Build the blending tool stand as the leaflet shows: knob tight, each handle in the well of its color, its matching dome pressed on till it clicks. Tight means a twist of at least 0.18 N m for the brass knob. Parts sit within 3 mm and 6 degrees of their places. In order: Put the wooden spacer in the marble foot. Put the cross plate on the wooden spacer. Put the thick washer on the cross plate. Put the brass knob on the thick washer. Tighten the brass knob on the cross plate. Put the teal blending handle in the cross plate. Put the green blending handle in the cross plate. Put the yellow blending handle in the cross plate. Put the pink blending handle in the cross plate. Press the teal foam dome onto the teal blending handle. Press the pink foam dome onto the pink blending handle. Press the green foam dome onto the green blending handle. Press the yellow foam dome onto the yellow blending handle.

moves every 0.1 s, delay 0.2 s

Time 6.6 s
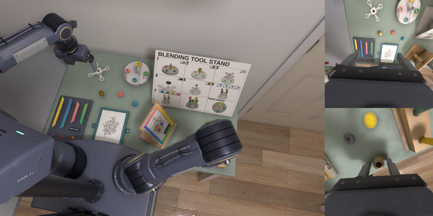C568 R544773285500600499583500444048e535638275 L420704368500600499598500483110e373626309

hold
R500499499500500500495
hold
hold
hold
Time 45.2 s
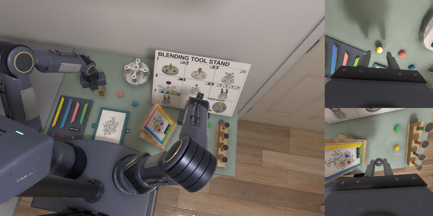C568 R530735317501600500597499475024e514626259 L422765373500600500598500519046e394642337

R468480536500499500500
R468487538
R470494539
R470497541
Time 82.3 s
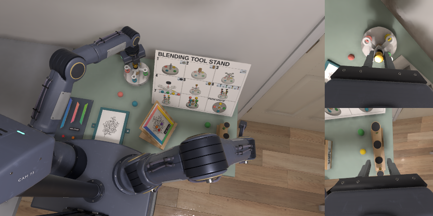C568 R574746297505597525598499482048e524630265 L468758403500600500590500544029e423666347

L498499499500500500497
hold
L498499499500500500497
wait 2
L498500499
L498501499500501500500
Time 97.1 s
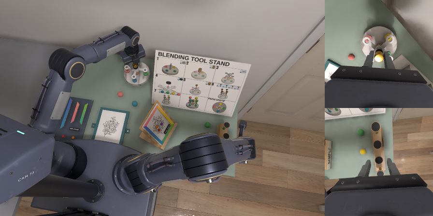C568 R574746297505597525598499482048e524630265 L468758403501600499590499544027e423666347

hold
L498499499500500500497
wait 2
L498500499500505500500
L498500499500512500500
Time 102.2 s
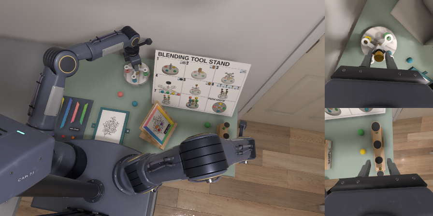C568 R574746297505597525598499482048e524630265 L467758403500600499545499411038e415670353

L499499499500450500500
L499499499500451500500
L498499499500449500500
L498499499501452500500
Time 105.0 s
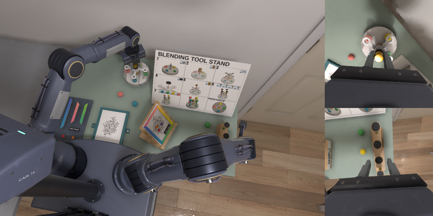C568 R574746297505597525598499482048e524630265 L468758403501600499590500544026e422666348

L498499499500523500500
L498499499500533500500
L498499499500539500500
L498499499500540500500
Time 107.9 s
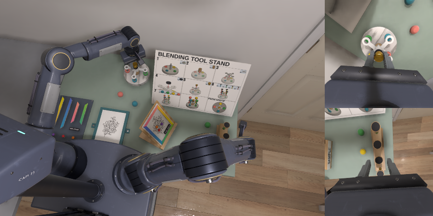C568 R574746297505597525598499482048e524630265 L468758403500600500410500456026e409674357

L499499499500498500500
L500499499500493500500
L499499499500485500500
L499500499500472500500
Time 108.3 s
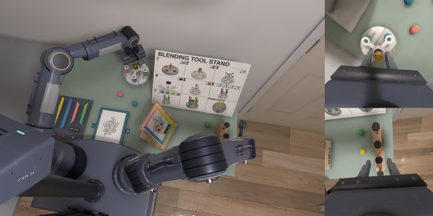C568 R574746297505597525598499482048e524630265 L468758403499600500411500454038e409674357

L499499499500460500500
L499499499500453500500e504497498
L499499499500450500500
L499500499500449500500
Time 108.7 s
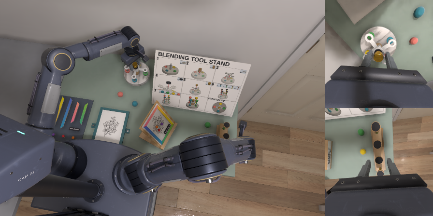C568 R574746297505597525598499482048e524630265 L468758403499600500440499420038e411672356

L500499499500450500500
L499499499500450500500
L499499500501450500500
L499499500500449500500
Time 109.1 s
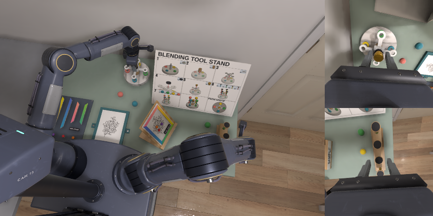C568 R574747297505597525598500482048e524630265 L467758403499600499509499400038e414670354

L499498499500450500500
L499499499500450500500
L499499499500450500500
L499499499500450500500
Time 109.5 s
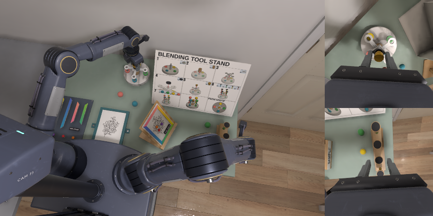C568 R574746297505597525598499482048e524630265 L467758403500600499568500427038e416668352

L499499499500450500500
L499499499500452500500
L498499500500454500500
L499499500500466500500
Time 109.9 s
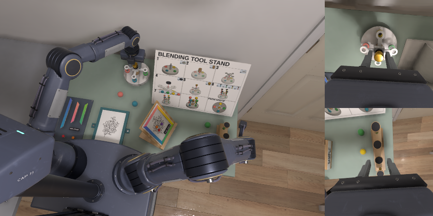C568 R574746297505597525598499482048e524630265 L468758403500600499600500500038e421667349

L499500499500478500500
L499500499500489500500
hold
hold
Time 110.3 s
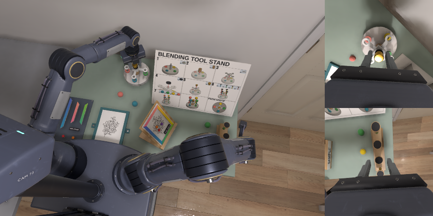C568 R574746297505597525598499482048e524630265 L468758403500600499590500543038e423666348

L499499499500501500497
hold
hold
hold
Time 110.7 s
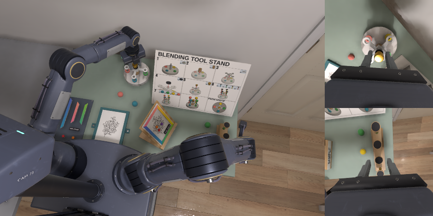C568 R574746297505597525598499482048e524630265 L468758403500600499590500544038e423666348

L499499499501500500497
L499499499501500500497
hold
L498499499500500499497
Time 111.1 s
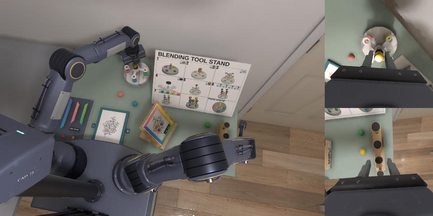C568 R574746297505597525598499482048e524630265 L468758403500600499590500544034e423666348

hold
L499499500500500500497
hold
L498500499500500500497
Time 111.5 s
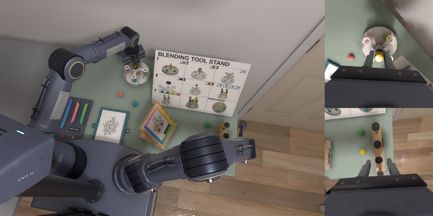C568 R574746297505597525598499482048e524630265 L468758403501600500590499544029e422666347

hold
L498500499500500500497
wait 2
L498500499500505500500
L498500499500512500500
L498499499500523500500
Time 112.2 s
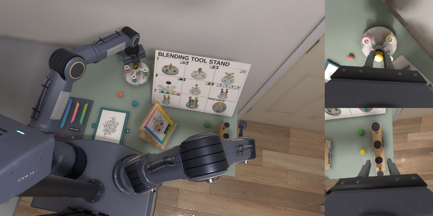C568 R574746297505597525598499482048e524630265 L468758403500600500590500543026e422666348

L498499499500533500500
L498499499500539500500
L498499499500541500500e490505507
L498499500500541500500
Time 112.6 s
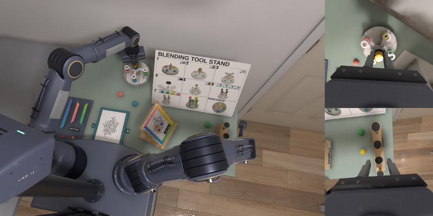C568 R574746297505597525598499482048e524630265 L468758403500600500600500507026e420666349

L498499500500541500500
L498499500500541500500
L498499500500542500500
L498499500500542500500
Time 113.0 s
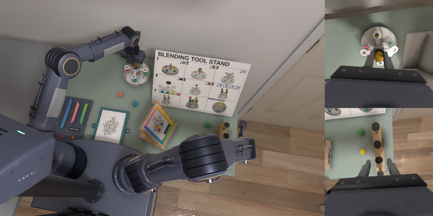C568 R574746297505597525598499482048e524630265 L468758403500600499587500451026e417668351

L498499500500541500500
L498499500500541500500
L498499500500541500500
L498499500500541499500
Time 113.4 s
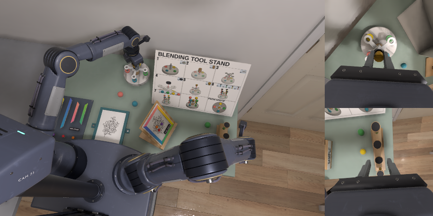C568 R574746297505597525598499482048e524630265 L468758403500600499550500414026e415669353

L498499500500541499500
L498499499500541500500
L498498499501541500500
L498499499500540500500
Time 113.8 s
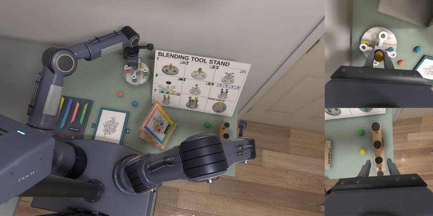C568 R574746297505597525598499482048e524630265 L468758403500600499485499401026e412671355

L498499499500541500500
L498499499500540500500
L498499499500537500500
L498499499500527500500
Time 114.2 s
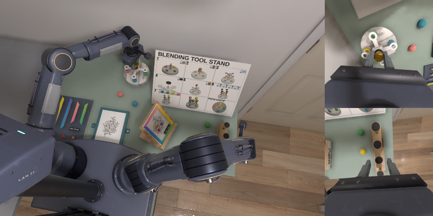C568 R574746297505597525598499482048e524630265 L468758403500600500438500422026e410673356

L498499499500518500500
L498499499500509500500
hold
hold
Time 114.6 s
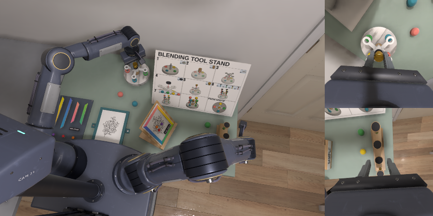C568 R574746297505597525598499482048e524630265 L468758403500600500411500455026e409674357

L498499499500499500512
hold
hold
hold
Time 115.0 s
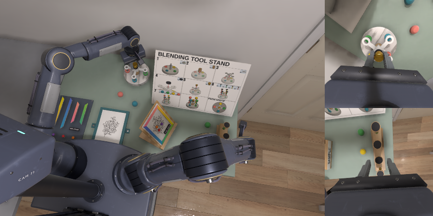C568 R574746297505597525598499482048e524630265 L468758403500600500410500456026e409674357

hold
L500499499500493500500
L499499499500485500500
L499499499500472500500
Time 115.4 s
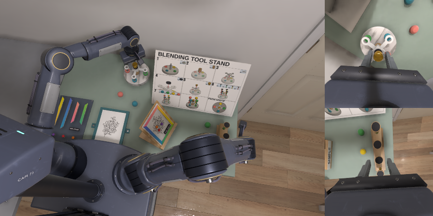C568 R574746297505597525598499482048e524630265 L468758404500600500411500455038e409674357

L499499499500460500500
L500499499501453500500e504497498
L499499499501450500500
L499499499500449500500
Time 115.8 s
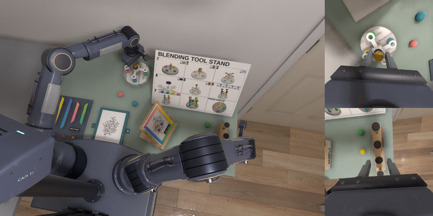C568 R574746297505597525598499482048e524630265 L468758403499600500447500415038e411672356

L499499499500450500500
L499499499500449500500
L499499499500451500500
L499499499500450500500
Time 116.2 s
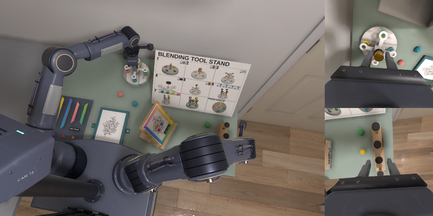C568 R574747297505597525598499482048e524630265 L467758403499600500510500401038e413670354

L499499500500449500500
L499499499500449500500
L499499499500450500500
L499499499500450499500
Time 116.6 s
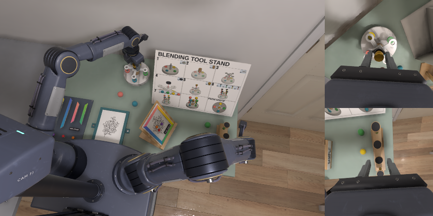C568 R574746297505597525598499482048e524630265 L467758403500600499574500433038e416669352

L499499500500449499500
L499499499500452500500
L499499499500455500500
L499499499500465500500
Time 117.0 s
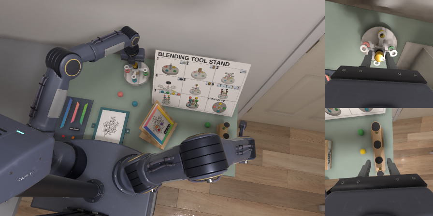C568 R574746297505597525598499482048e524630265 L468758403501600499600499500038e419667350

L499499499500477500500
L499499499500489500500
hold
hold
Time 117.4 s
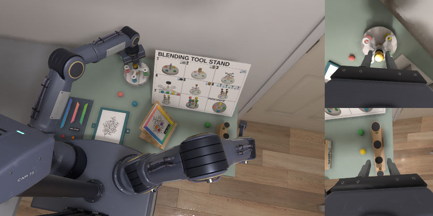C568 R574746297505597525598499482048e524630265 L468758403501600499590500543038e422666348

L499499499500501500497
hold
hold
L499499499500500500497
hold
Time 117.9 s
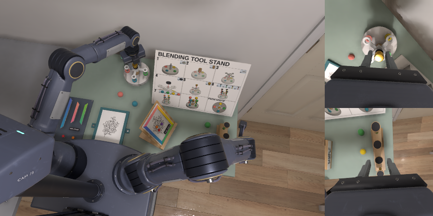C568 R574746297505597525598499482048e524630265 L468758403500600499590500544035e422666348

L499500499500500500497
hold
L499499500500500500497
hold
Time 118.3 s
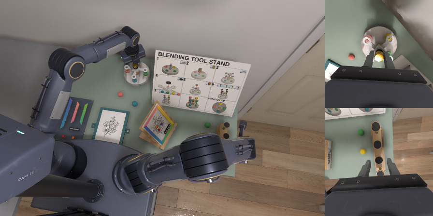C568 R574746297505597525598499482048e524630265 L468758403500600499590500544029e422666348

L498499499501500500497
hold
L498499499500500500497
hold
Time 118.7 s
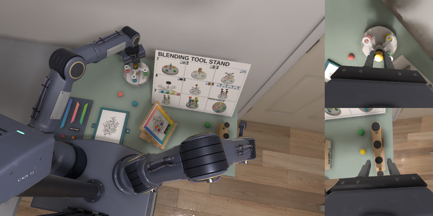C568 R574746297505597525598499482048e524630265 L468758403500600500590500544026e422666348

hold
L498499499500504500500
L498499499500510500500
L498498499500518500500
L498498499500525500500
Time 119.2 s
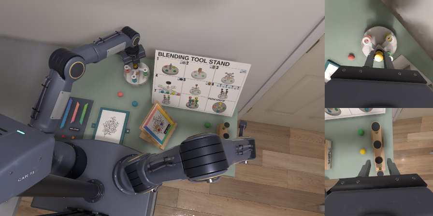C568 R574746297505597525598499482048e524630265 L468758403500600500591500540026e422666348

L498499499500530500500
L498499499500532500500
L498499499500532500500
L498499499500531500500
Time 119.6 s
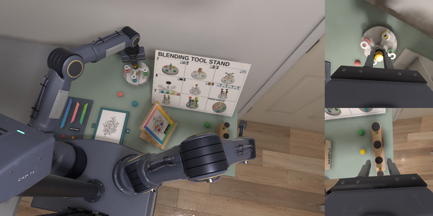C568 R574746297505597525598499482048e524630265 L468758403500600499600500510026e421666349

L498499499500530500500
L498499499500528500500
L498499499500521500500
L498498499500514500500
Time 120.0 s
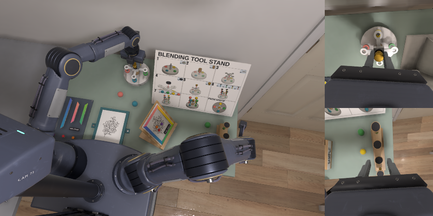C568 R574746297505597525598499482048e524630265 L468758403500600500593500464026e418667350

L498498499500507500500
hold
hold
L499499499500504500500
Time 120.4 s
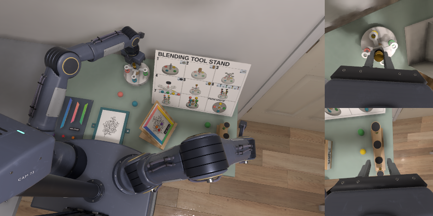C568 R574747297505597525598499482048e524630265 L468758403500600500583500444026e417668351

L499499499500509500500
L499499499500518500500
L499499499500525500500
L498499499500529500500
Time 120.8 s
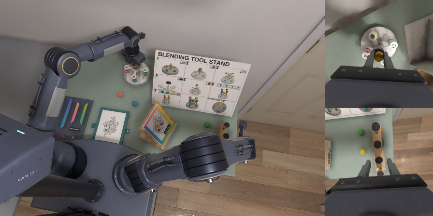C568 R574746297505597525598499482048e524630265 L468758403500600500579500439026e417668351

L498499499500531500500e492506506
L498499499500531500500
L499499499500532500500
L498499499500531500500
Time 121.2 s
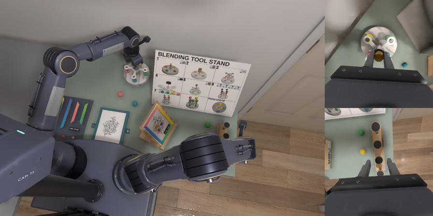C568 R574747297505597525598500482048e524630265 L467758403500600500549500413026e415669353

L498499499500528500500
L498499499500521500500
L499499499500514500500
L499499499500507500500
